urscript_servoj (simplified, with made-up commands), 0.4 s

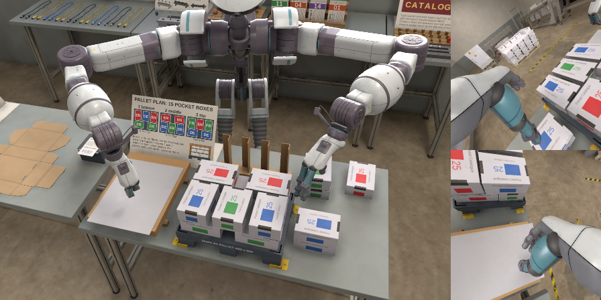R joints 122 70 -101 104 90 -78 1, 627 -422 942, -45 -28 -85, 71 47 -53, 31, tips 21 32 153, 30 83 155, 6 84 154. L joints 128 63 -99 108 89 -48 9, 743 240 1059, 5 -5 -100, -79 61 -7, 119, tips 22 14 152, 30 -130 153, 6 -130 155. Torso joints 437. Base. Camera 1657 38 2035, -74 -6 -67, -4 100 -5
right: servoj([2.1240, 1.2133, -1.7638, 1.8102, 1.5767, -1.3578, 0.0099])
right: rq_move(189)
right: set_thumb([0.021, 0.032, 0.153])
right: set_index([0.030, 0.083, 0.155])
right: set_middle([0.006, 0.084, 0.154])
left: servoj([2.2380, 1.1066, -1.7351, 1.8930, 1.5593, -0.8392, 0.1616])
left: rq_move(0)
left: set_thumb([0.022, 0.014, 0.152])
left: set_index([0.030, -0.130, 0.153])
left: set_middle([0.006, -0.130, 0.155])
set_torso([0.437])
set_base([0.000, 0.000, 0.0000])

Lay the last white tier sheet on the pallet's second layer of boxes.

right: servoj([2.0673, 1.0458, -1.8186, 1.4885, 1.6189, -1.4373, 0.2344])
right: rq_move(190)
right: set_thumb([0.022, 0.032, 0.153])
right: set_index([0.030, 0.084, 0.155])
right: set_middle([0.006, 0.083, 0.155])
left: servoj([2.3313, 1.1339, -1.7758, 1.9384, 1.3581, -1.0063, 0.5995])
left: set_thumb([0.022, 0.013, 0.152])
left: set_index([0.030, -0.130, 0.154])
left: set_middle([0.006, -0.131, 0.155])
set_base([0.000, 0.000, -0.0001])
